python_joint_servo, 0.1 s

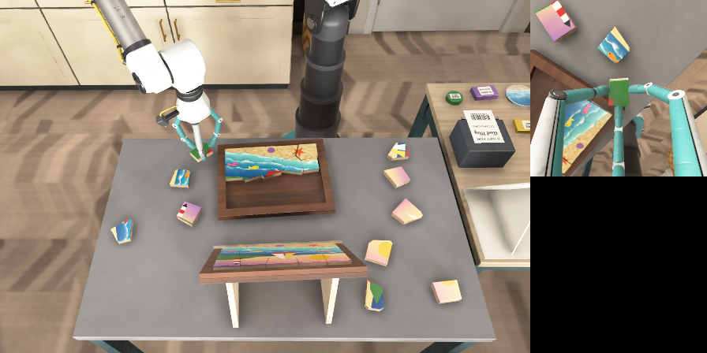R joints 70 125 -111 127 -105 53 27, 106 -484 881, 0 0 -100, -92 39 0, 36, tips 0 -24 199, 22 13 199, -20 12 199. Torso joints 449. Base. Camera 766 -687 1734, -48 29 -83, 53 85 -2
arm.servo_j([1.218, 2.182, -1.943, 2.210, -1.832, 0.919, 0.478])
arm.gripper.move(0.036)
arm.move_thumb(0.000, -0.024, 0.199)
arm.move_index(0.022, 0.013, 0.199)
arm.move_middle(-0.020, 0.012, 0.199)
torso.move(0.449)
base.move(0.000, 0.000, 0.000)

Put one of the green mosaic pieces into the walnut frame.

arm.servo_j([1.291, 2.102, -1.927, 2.200, -1.832, 1.004, 0.741])
arm.gripper.move(0.021)
arm.move_thumb(0.000, -0.020, 0.198)
arm.move_index(0.016, 0.009, 0.197)
arm.move_middle(-0.015, 0.009, 0.198)
torso.move(0.452)
